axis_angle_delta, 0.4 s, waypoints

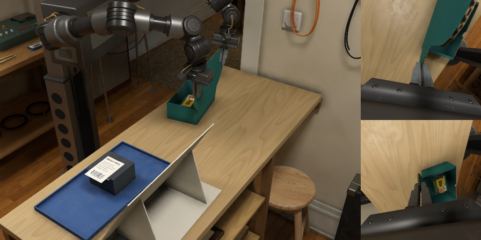R 634 -157 1029, -8 17 -98, -99 9 9, 5. L 634 134 1030, -8 -17 -98, -99 -10 9, 4. Base. Camera 1173 -1489 1879, -34 75 -56, 91 41 -1

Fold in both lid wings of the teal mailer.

right position: -1.4 0.3 0.2; rotation: -0.08 -0.04 -1.00 15.0; gripper: 0.8
left position: -1.4 -0.3 0.2; rotation: 0.07 -0.08 0.99 14.6; gripper: 0.7
base: 0.0 0.0 0.0
